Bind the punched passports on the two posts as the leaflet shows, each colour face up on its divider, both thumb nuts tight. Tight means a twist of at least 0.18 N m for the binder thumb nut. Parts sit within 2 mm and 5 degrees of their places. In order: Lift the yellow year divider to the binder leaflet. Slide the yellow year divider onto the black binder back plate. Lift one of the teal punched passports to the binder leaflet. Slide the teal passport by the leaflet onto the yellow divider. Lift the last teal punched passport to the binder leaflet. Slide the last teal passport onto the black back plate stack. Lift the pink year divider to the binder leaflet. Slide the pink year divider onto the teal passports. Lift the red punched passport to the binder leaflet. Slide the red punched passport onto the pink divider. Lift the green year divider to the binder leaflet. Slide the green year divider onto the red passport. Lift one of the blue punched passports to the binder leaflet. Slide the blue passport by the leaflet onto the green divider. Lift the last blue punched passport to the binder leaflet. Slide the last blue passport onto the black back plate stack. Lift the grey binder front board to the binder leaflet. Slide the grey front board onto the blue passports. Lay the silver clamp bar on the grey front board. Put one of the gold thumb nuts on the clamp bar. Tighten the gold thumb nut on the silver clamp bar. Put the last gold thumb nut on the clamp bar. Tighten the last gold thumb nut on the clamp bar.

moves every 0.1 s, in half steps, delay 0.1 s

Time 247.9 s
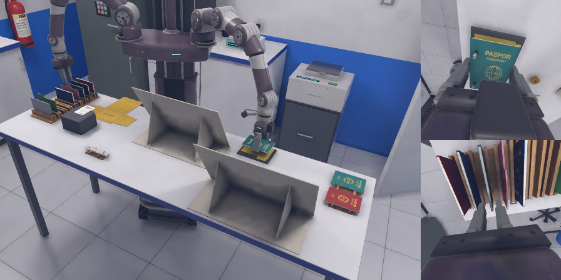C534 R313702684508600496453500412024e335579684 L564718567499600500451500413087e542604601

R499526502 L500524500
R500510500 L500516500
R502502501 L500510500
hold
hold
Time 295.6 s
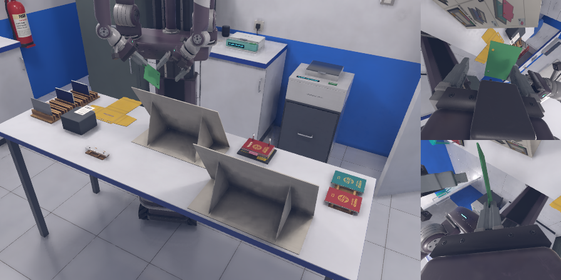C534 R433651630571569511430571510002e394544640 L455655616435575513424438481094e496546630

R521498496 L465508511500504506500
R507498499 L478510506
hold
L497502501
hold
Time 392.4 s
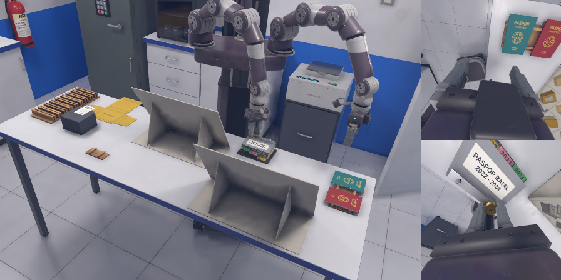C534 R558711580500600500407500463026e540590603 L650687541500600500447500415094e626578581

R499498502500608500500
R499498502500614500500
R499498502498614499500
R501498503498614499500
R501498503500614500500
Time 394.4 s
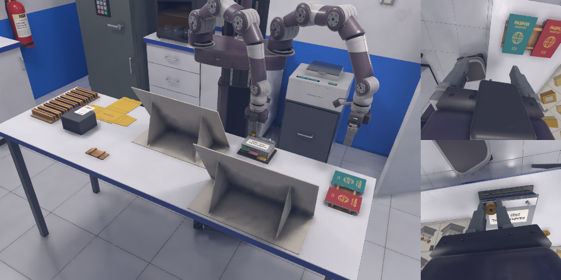C534 R558711580500600501585501447026e539590603 L650687541500600500447500415094e626578581

R498500499498616499500
R498500499498614499500
R498500499497614501500
R498500499497614501500
R497500501498614499500
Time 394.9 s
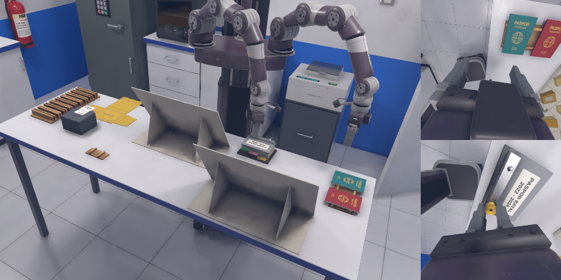C534 R558711580499600500498500400026e539590603 L650687541500600500447500415094e626578581

R497500501498606499500
R497500501498566499500
R497500501497526501500
hold
R497500503500500500500
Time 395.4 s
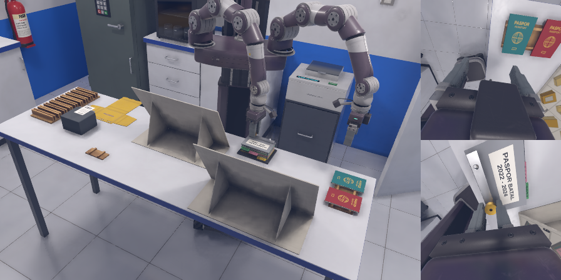C534 R558711580500600500440500420026e539590603 L650687541500600500447500415094e626578581

hold
hold
R497500503500498500515
R497500503500498500510
hold
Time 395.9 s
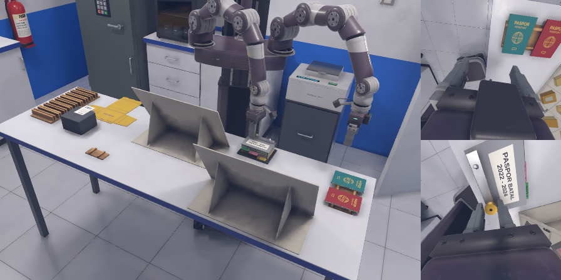C534 R558711580500600500441500420040e539590603 L650687541500600500447500415094e626578581

hold
R499498502500492500500
R499498502500454500500
R499496502500414500500
R499496502500392500500
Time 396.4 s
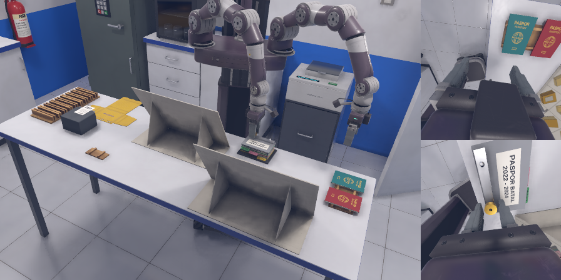C534 R558711580500600500460500408036e539590603 L650687541500600500447500415094e626578581

R499498502500386500500
R499498502500386500500
R499498502500388500500
R499498502500388500500
R497500501500388500500
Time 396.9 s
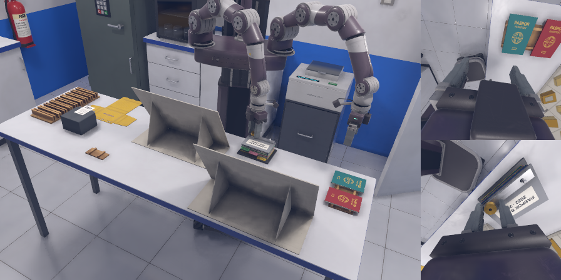C534 R558711580500600500557500418036e539590603 L650687541500600500447500415094e626578581

R497498501500386500500
R498498504500386500500
R498498504500388500500
R499500502500388500500
R499498502500388500500
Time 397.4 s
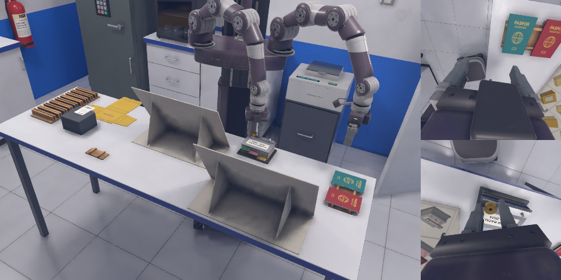C534 R558711580500600500600500507036e539590603 L650687541500600500447500415094e626578581

R499498502500386500500
R498498504499386502500
R497498501499388502500
R497498501500388500500
R497498501500388500500
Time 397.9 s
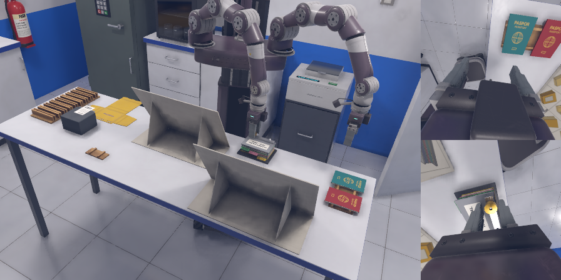C534 R558711579500600500545500589036e540590603 L650687541500600500447500415094e626578581

R499500502500386500500
R499498502500386500500
R499498502500388500500
R499498502500388500500
R498498504500388500500
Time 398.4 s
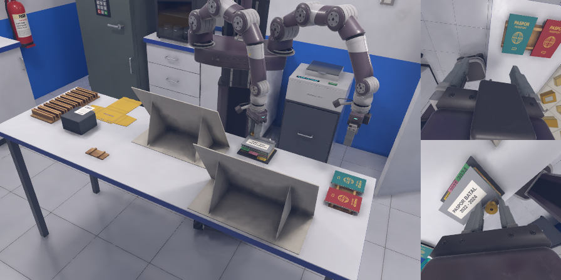C534 R558711579500600500446500584036e539590603 L650687541500600500447500415094e626578581

R498498504498388499500
R497498501498386499500
R497498501500386500500
R499498502500388500500
R499500502500396500500
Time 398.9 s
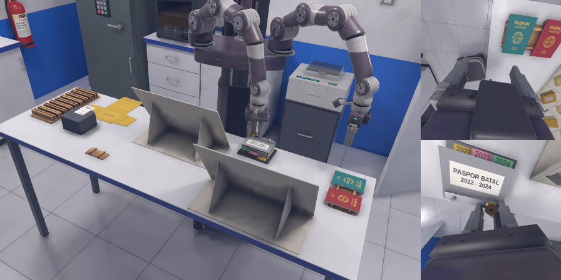C534 R558711580500600500400500497036e539590603 L650687541500600500447500415094e626578581

R499498502500432500500
hold
hold
R497500503498502499464
hold
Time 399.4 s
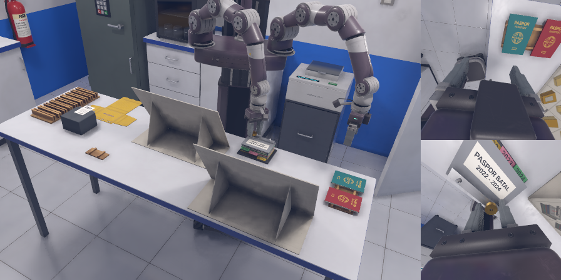C534 R558711580500600500409500458036e539590603 L650687541500600500447500415094e626578581

R499498502500500500500
hold
R499498502500508500500
R499498502500546500500
R499498502500588500500
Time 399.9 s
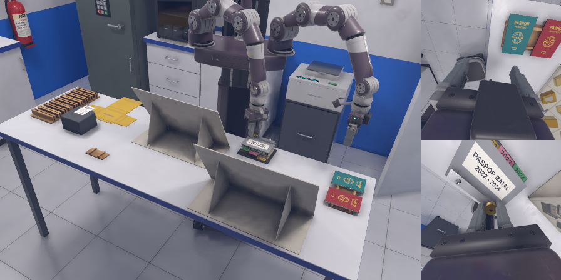C534 R558711580500600500407500463025e539590603 L650687541500600500447500415094e626578581

R499498502500608500500
R499498502500612500500
R499498502500612500500
R501498503498612499500
R501498503498614499500
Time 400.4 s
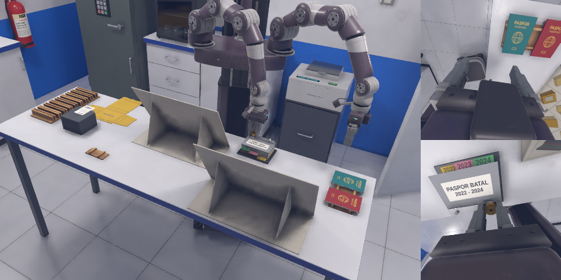C534 R558711580500600500418500557025e539590603 L650687541500600500447500415094e626578581

R501498503500614500500
R501498503501612498500
R502498501499612497500
R502498501498614499500
R502498501498614499500
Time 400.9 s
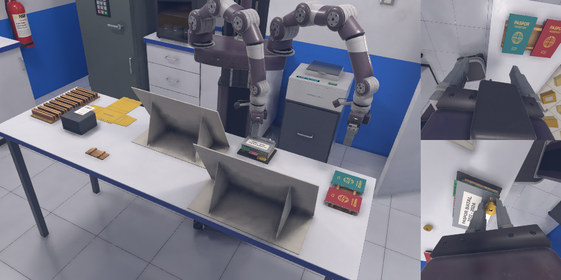C534 R558711580500600500507500600025e539590603 L650687541500600500447500415094e626578581

R502498501499612497500
R502498501499612497500
R500498500499612497500
R501498498498614499500
R501498498498614499500
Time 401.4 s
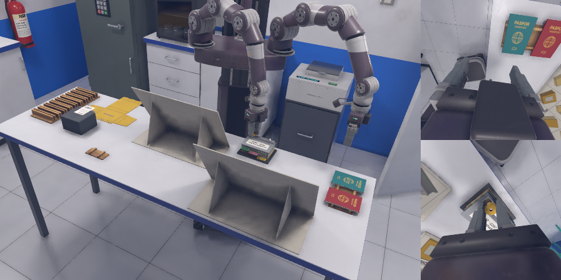C534 R558711580500600500589500545025e539590603 L650687541500600500447500415094e626578581

R501498498498612499500
R501498498499612497500
R501498498499614497500
R499498497498614499500
R498498499498612499500
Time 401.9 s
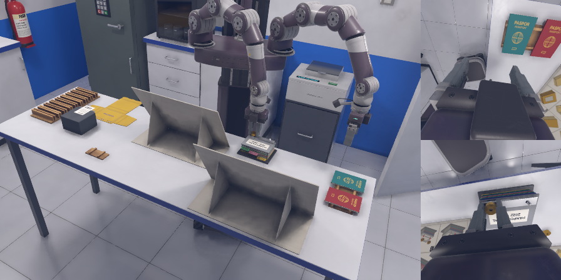C534 R558711580500600500584500446025e539591603 L650687541500600500447500415094e626578581

R498498499498612499500
R498498499498614499500
R498498499498614499500
R498498499498612499500
R498498499498612499500
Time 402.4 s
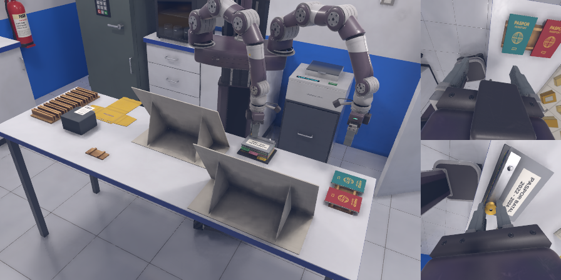C534 R558711580500600500497500400025e539591603 L650687541500600500447500415094e626578581

R498498499498606499500
R497498501497568501500
hold
R497498501500504500500
hold
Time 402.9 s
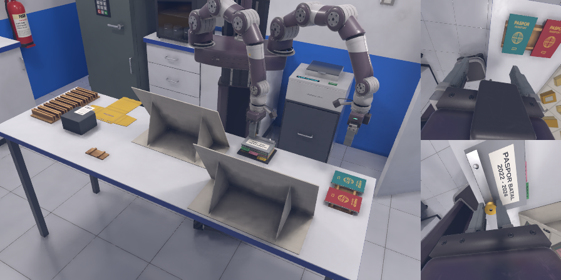C534 R558711580500600500441500419025e539591603 L650687541500600500447500415094e626578581

hold
R497498501500500500515
R497498501500500500511
hold
R499498502
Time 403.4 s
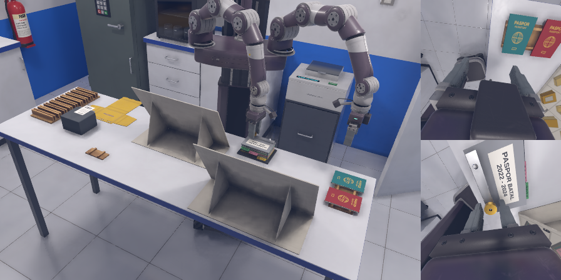C534 R558711580500600500441500420036e539591603 L650687541500600500447500415094e625578581

R501498503498492499500
R499498502498454499500
R498496504500412500500
R498496504500392500500
R498496504500388500500
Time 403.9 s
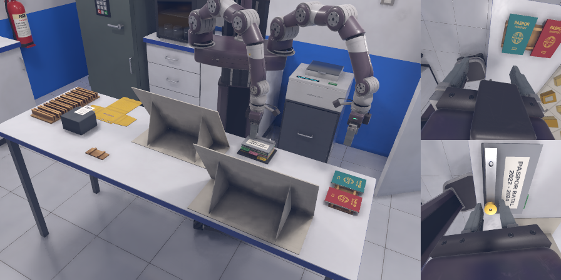C534 R558711580500600500479500402036e539590603 L650687541500600500447500415094e626578581

R497498503499386502500
R497498501499386502500
R499498502500388500500
R499498502502388501500
R499498502500388500500
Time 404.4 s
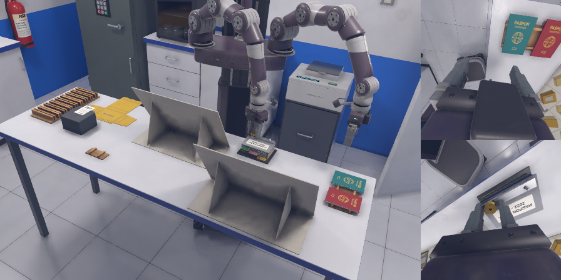C534 R558711580500600499573500432036e539590604 L650687541500600500447500415094e626578581

R499498502500388500500
R498498504500388500500
R498498504500386500500
R498498504500386500500
R497498501499388502500
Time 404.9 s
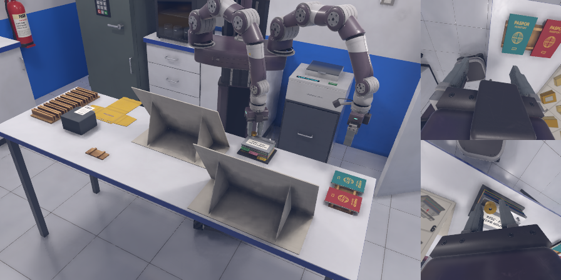C534 R558711580500600500593500537036e539590603 L650687541500600500447500415094e626578581

R497498501499388502500
R499498502500388500500
R499500502500388500500
R499500502500386500500
R499498502500386500500
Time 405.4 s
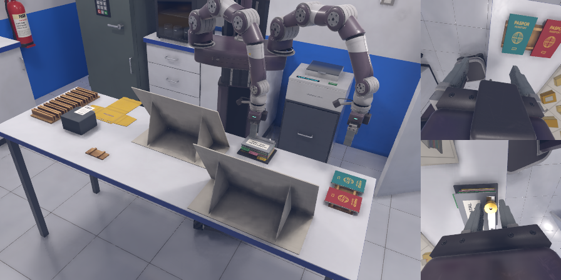C534 R558711580500600500526500597036e539590603 L650687541500600500447500415094e626578581

R498498504499388502500
R497498503499388502500
R497498501500388500500
R497498501500388500500
R499498502500386500500
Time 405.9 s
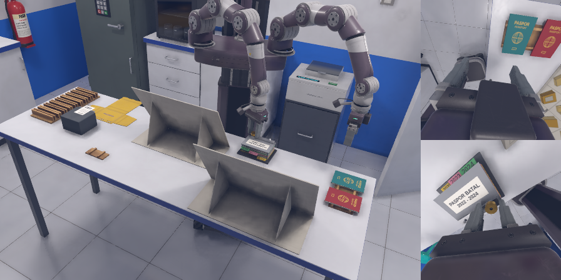C534 R558711580500600500431500572036e539590603 L650687541500600500447500415094e626578581

R499498502500386500500
R499498502500388500500
R499498502500388500500
R499498502500394500500
R497498501498434499500
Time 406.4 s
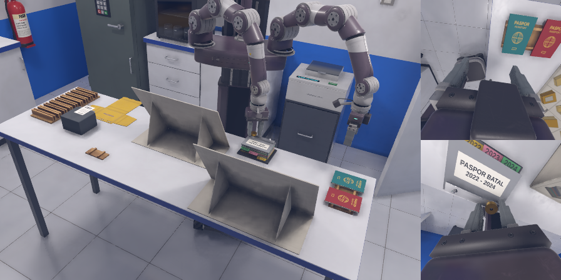C534 R559711580499600500403499478036e540590603 L650687541500600500447500415094e626578581

R497500503498476499500
R498498504500496500500
R499498502500500500464
hold
hold
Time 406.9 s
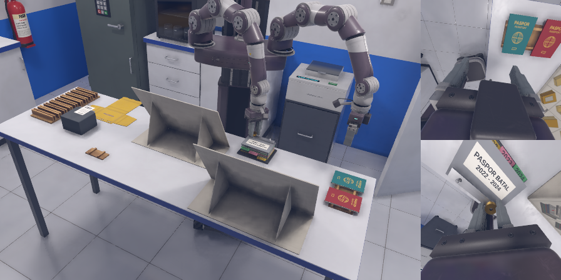C534 R558711580499600499409499458025e540590603 L650687541500600500447500415094e626578581

hold
R499498502500508500500
R499500502501546498500
R499500502501588498500
R499500502500608500500
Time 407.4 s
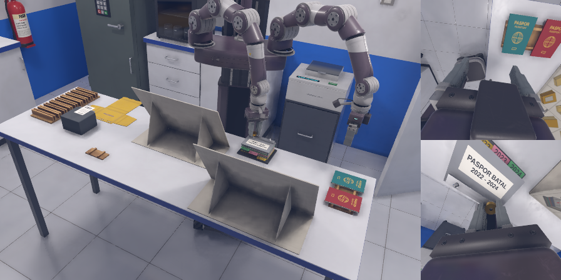C534 R558711580500600500402500480024e540590603 L650687541500600500447500415094e626578581

R499500502500612500500
R499500502500614500500
R501500503498614499500
R499500502498612499500
R499500502500612500500
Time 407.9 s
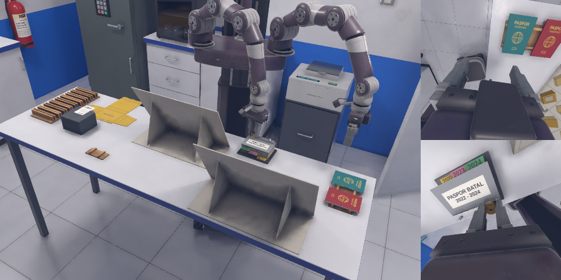C534 R558711580500600499432500573024e539590603 L650687541500600500447500415094e626578581

R501500503501614498500
R502500501501614498500
R502500501499612497500
R502500501498612499500
R500500500498614499500
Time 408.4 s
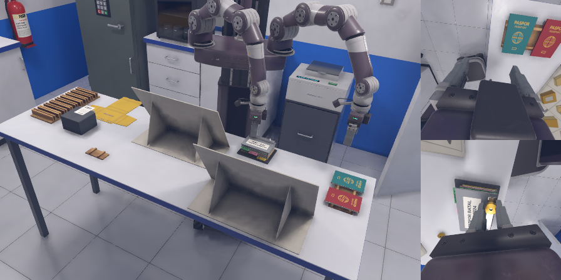C534 R558711580500600500528500596024e539590603 L650687541500600500447500415094e626578581

R500500500499614497500
R500500500499612497500
R500500500498612499500
R501500498498614499500
R501500498498614499500
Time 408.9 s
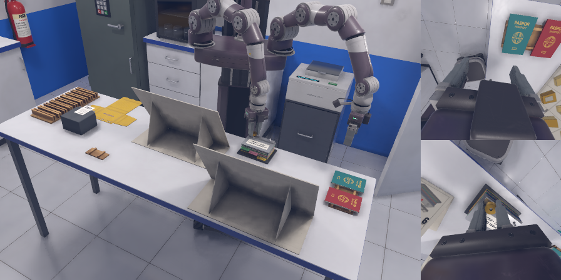C534 R558711580500600500597500525024e539590603 L650687541500600500447500415094e626578581

R501500498498612499500
R499500497498612499500
R498500499498614499500
R498500499498614499500
R498500499498612499500
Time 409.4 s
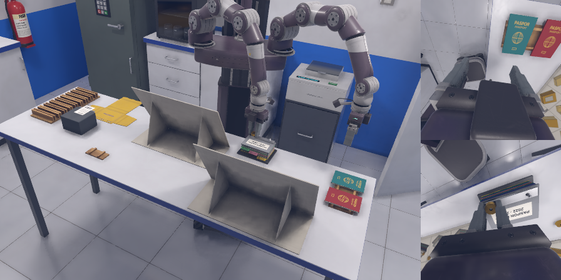C534 R558711580500600500571500430024e539590603 L650687541500600500447500415094e626578581

R498500499498612499500
R498500499498614499500
R498500499497614501500
R497500501497612501500
R497500501498604499500
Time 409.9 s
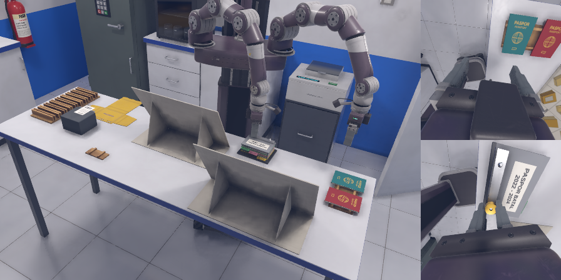C534 R558711580500600500476500403024e539590603 L650687541500600500447500415094e626578581

R497500501498568499500
hold
hold
hold
R499500502500500500515
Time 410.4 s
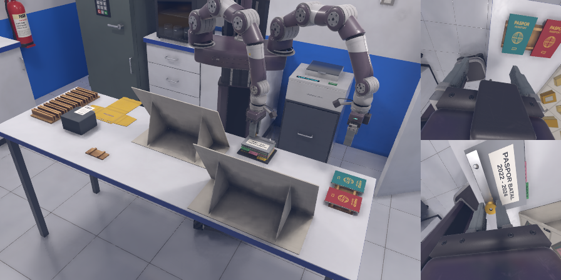C534 R558711580500600500440500420024e539590603 L650687541500600500447500415094e626578581

R499500502500500500512
hold
hold
R499496502498476499500
R497496501498434499500
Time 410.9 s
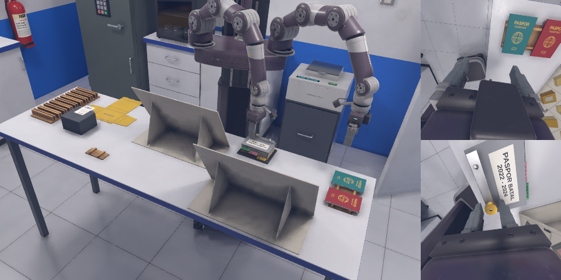C534 R559711580500600500442500419036e539591603 L650687541500600500447500415094e626578581

R497496503500402500500
R498498504499390502500
R499498502500390500500
R499498502500390500500
R497498501500390500500
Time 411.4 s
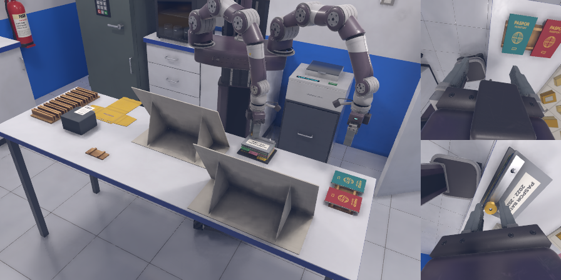C534 R558711580500600500527500404036e539590604 L650687541500600500447500415094e626578581

R498498504500390500500
R498498504500390500500
R499498502500390500500
R499498502499390502500
R497498501499390502500
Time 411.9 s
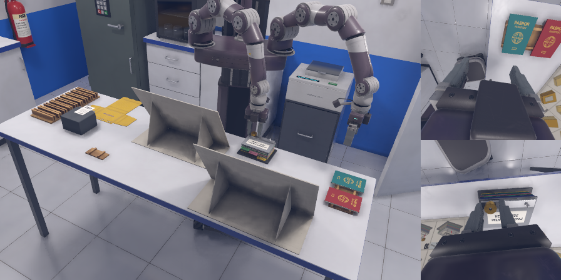C534 R558711580500600499596500471036e539590603 L650687541500600500447500415094e626578581

R497498501500390500500
R499498502500390500500
R499498502500390500500
R499498502500388500500
R497500501499390502500
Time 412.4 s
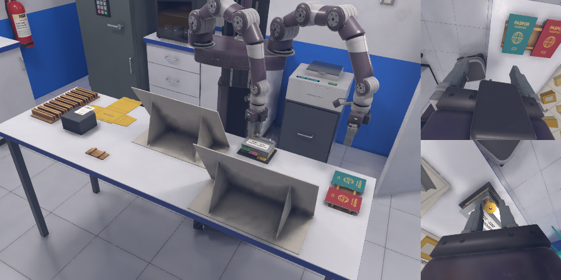C534 R558711580500600500575500566036e539590603 L650687541500600500447500415094e626578581

R498500504499390502500
R498498504500390500500
R499498502500390500500
R497498501500414500500
R497498501500456500500
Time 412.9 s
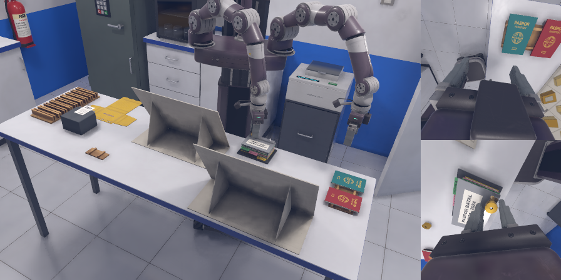C534 R558711580500600500486500599036e539590603 L650687541500600500447500415094e626578581

hold
R499498502
R498498504500500500464
hold
R500498500
